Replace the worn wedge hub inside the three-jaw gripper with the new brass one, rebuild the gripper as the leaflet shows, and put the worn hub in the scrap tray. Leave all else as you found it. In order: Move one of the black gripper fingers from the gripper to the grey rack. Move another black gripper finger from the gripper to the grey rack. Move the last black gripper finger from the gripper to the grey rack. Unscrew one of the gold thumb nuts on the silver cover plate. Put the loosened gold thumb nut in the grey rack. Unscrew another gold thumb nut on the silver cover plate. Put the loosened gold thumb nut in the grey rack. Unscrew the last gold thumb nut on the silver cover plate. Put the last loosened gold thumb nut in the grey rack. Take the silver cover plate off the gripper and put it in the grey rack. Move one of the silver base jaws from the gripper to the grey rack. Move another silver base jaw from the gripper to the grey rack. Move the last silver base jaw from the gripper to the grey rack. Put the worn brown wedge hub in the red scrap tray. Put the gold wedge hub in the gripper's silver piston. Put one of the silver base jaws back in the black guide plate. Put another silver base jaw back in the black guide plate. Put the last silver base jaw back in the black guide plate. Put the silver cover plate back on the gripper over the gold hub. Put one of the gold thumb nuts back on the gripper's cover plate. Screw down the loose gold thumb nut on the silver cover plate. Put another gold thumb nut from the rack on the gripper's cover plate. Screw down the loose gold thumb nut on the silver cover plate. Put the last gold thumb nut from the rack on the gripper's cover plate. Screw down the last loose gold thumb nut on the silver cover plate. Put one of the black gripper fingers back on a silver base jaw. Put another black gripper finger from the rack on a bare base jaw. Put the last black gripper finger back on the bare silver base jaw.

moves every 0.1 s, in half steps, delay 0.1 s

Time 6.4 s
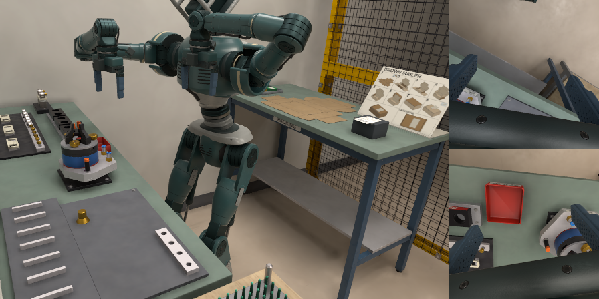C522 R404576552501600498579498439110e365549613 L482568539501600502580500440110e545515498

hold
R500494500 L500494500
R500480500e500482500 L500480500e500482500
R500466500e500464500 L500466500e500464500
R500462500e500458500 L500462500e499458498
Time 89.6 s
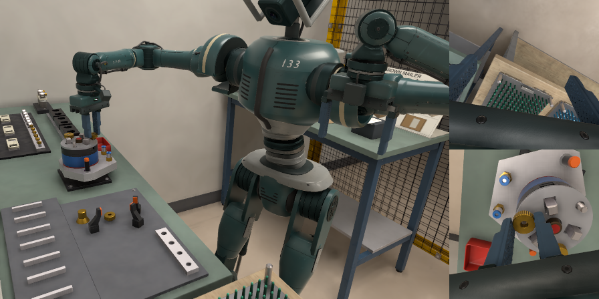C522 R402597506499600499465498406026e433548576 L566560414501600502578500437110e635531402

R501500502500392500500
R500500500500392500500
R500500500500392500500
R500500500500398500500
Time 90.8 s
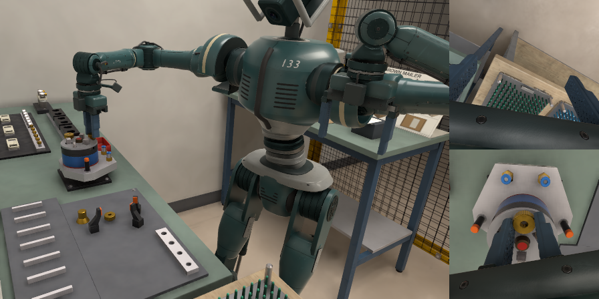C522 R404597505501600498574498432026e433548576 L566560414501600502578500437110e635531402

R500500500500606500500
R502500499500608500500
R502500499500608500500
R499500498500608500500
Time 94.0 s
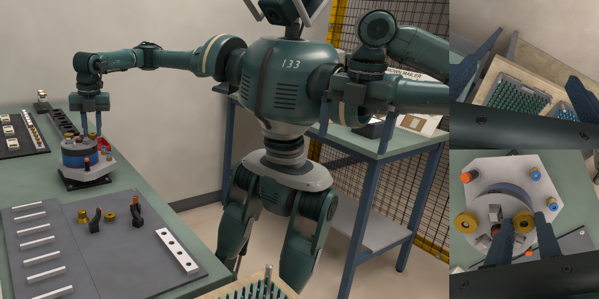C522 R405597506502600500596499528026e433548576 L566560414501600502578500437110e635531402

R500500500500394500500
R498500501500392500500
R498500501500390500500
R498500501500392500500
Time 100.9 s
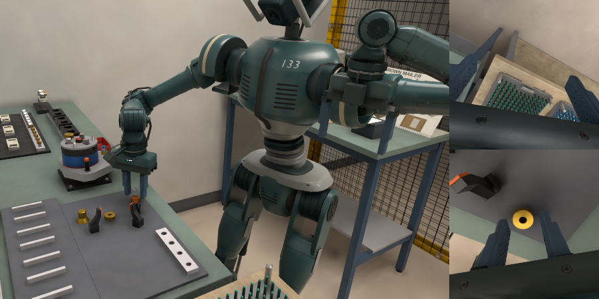C522 R444623468498600501404498529038e431582539 L566560414501600502578500437110e635531402

R447438537500548500500e479448539
R436442546500554500500e484446550
R429446550500558500500
R423450553502564499500
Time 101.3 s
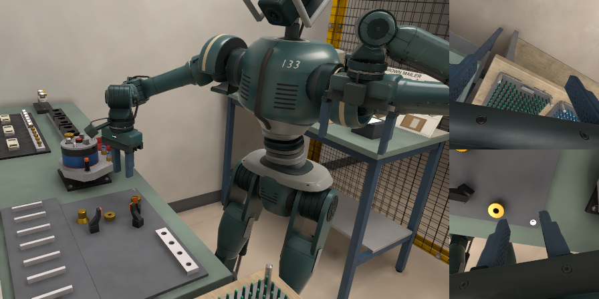C522 R433610476499600501419498558038e427572547 L566560414501600502578500437110e635531402

R423452553502566499500
R423450553500568500500
R421450553500570500500
R421452553500570500500
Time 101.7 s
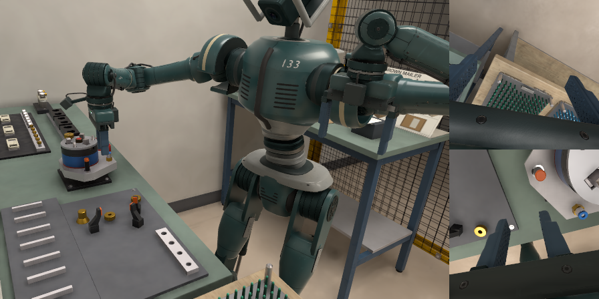C522 R417598487500600502457499590038e427563558 L566560414501600502578500437110e635531402

R421454552500566500500
R420456550501564502500
R421462549501560502500
R426470549500554500500
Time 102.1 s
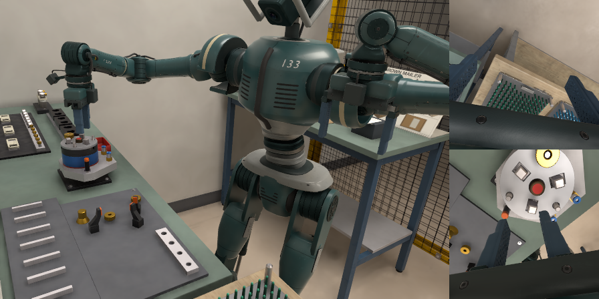C522 R401588498501600501508499600038e428557563 L566560414501600502578500437110e635531402

R442492541500544500500
R460516528501534502500
R480542514503520501500
R495562504
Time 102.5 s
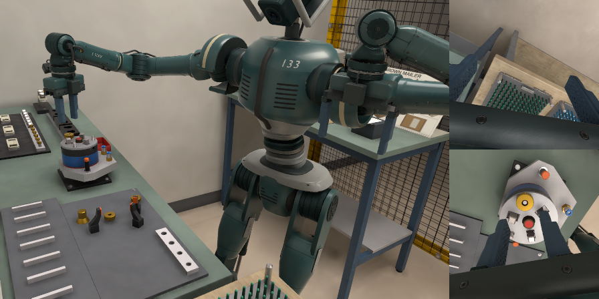C522 R388586506501600501542499591038e428555564 L566560414501600502578500437110e635531402

R500560500
R500542500498500501500
R500520500
hold
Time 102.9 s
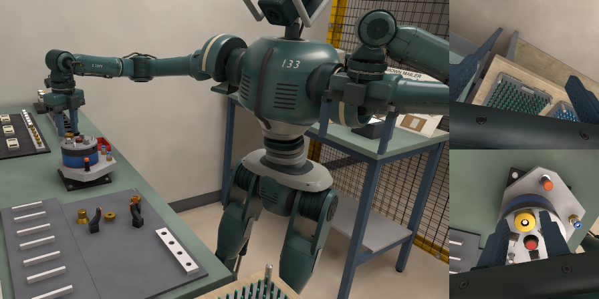C522 R387598507502600501544498590038e429557566 L566560414501600502578500437110e635531402

hold
R502502499500484500462
R504502498500464500500
R504502500500434500500
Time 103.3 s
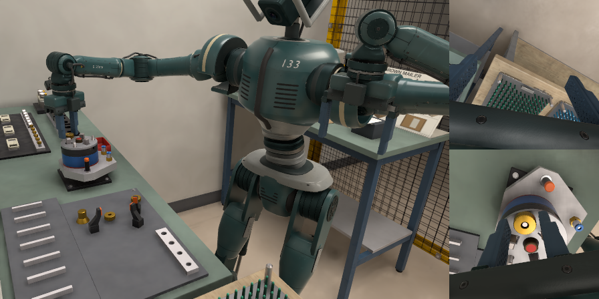C522 R387598507501600501540499592032e429557567 L566560414501600502578500437110e635531402

R502502499500404500500
R502502499500392500500
R502502499500390500500
R502502499500388500500
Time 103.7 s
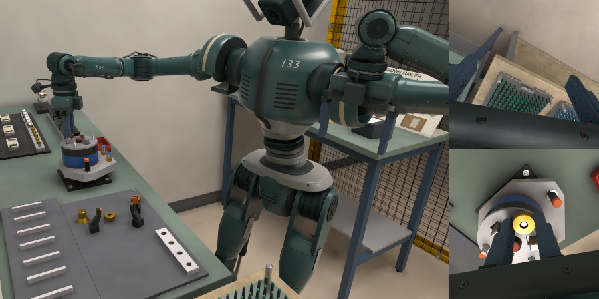C522 R387599508500600502477499597026e429556567 L566560414501600502578500437110e635531402

R502502499500390500500
R502502499500390500500
R502502499500390500500
R502502499500390500500
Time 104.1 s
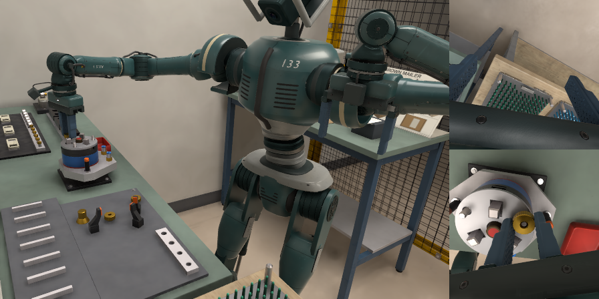C522 R385599508499600501412499548026e429556567 L566560414501600502578500437110e635531402

R502502499500390500500
R504502498500390500500
R504502498500388500500
R504502498500390500500
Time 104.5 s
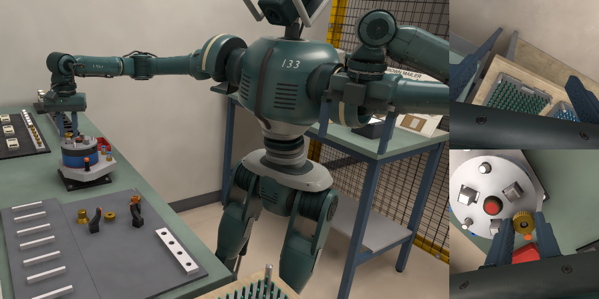C522 R384598507498600500406498467026e429555567 L566560414501600502578500437110e635531402

R504502498500390500500
R502502499500388500500
R502502499500390500500
R503502501500390500500
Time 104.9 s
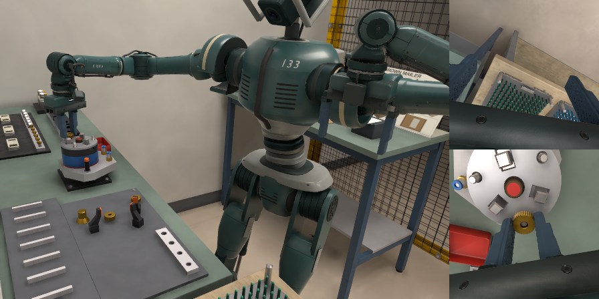C522 R384598505499600499461498408026e429555567 L566560414501600502578500437110e635531402

R503502501500390500500
R503502501500388500500
R502502499499396498500
R503502501501436497500
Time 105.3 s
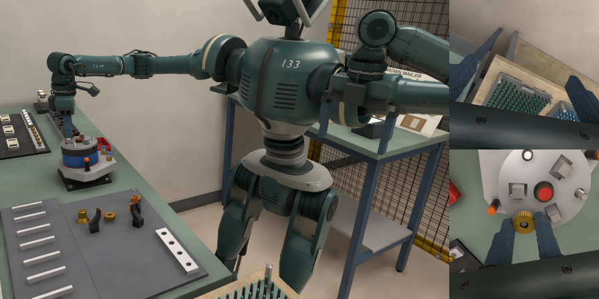C522 R385598504499600498543499410026e429554568 L566560414501600502578500437110e635531402

R503502501502478499500
hold
hold
R500500500500500500500
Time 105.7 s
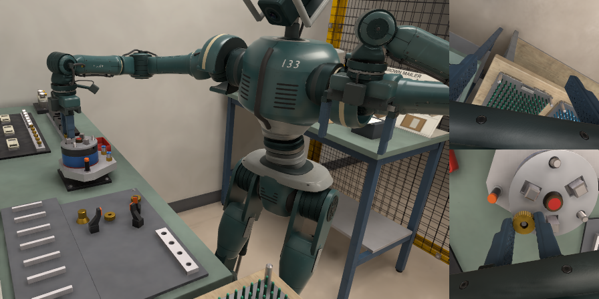C522 R386598504500600498567498426026e429554567 L566560414501600502578500437110e635531402

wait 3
R502500499500518500514
R503502501500538500506
R501502502500568500500
R498500501500596500500
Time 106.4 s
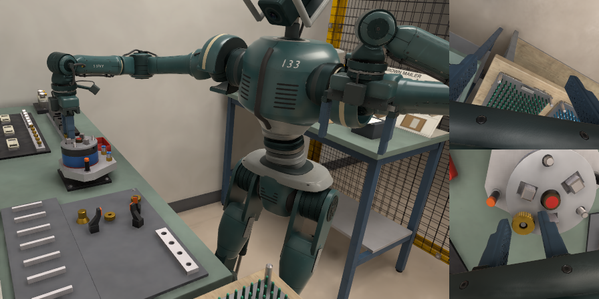C522 R386599504500600498556498417032e429554567 L566560414501600502578500437110e635531402

R500500500500610500500
R500500500500614500500
R498500501500612500500
R498500501500612500500
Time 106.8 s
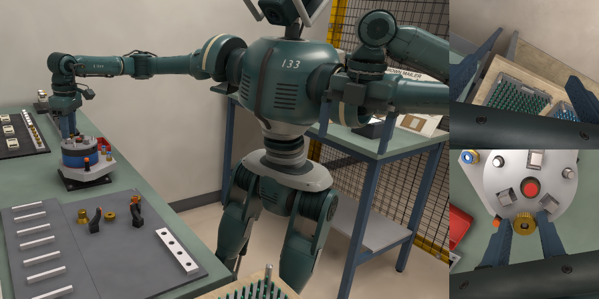C522 R385599505499600499481499402032e429555567 L566560414501600502578500437110e635531402

R500500500500612500500
R502500499500612500500
R500500500500612500500
R500500500498612501500
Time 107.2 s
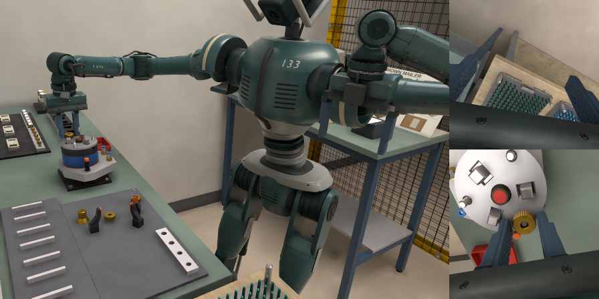C522 R384599507498600500414499450032e429556567 L566560414501600502578500437110e635531402

R500500500498612501500
R500500500500614500500
R500500500500612500500
R500500500500612500500
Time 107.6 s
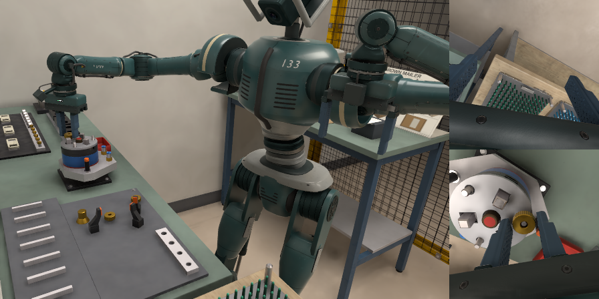C522 R385599508499600501405498533032e429556567 L566560414501600502578500437110e635531402

R500500500500612500500
R500500500500612500500
R500500500500612500500
R500500500500612500500
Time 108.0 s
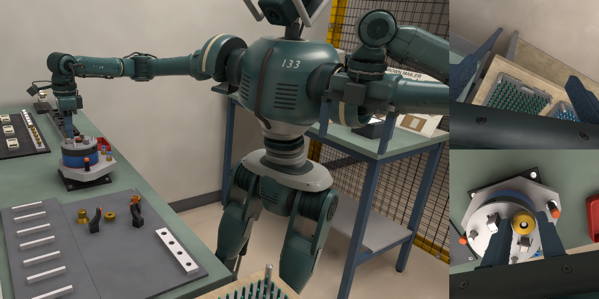C522 R387599508500600502462498593032e429557567 L566560414501600502578500437110e635531402

R500500500500612500500
R500500500500612500500
R500500500500612500500
R500500500500612500500
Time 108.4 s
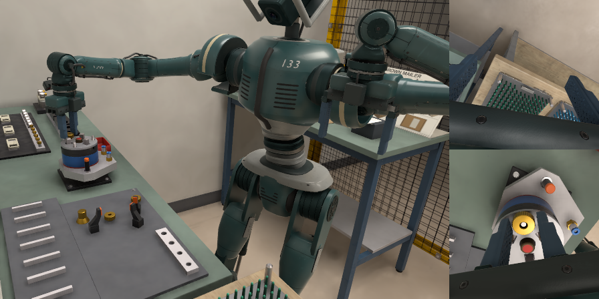C522 R388599507501600501546499589032e429557567 L566560414501600502578500437110e635531402

R500500500500612500500
R500500500500612500500
R500500500500612500500
R500500500500604500500
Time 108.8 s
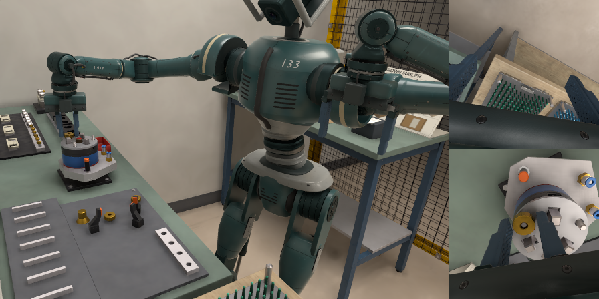C522 R388599505501600500597499524032e429558567 L566560414501600502578500437110e635531402

R500502500500564500500
R500502500500522500500
R500500500500504500500
hold
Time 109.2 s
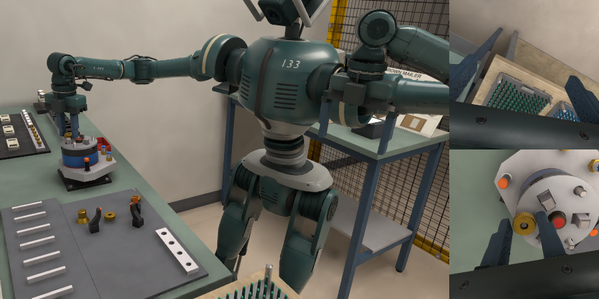C522 R387599505501600499597499474032e429559566 L566560414501600502578500437110e635531402

hold
R499500498500484500468
R499500498500464500500
R502500499500432500500
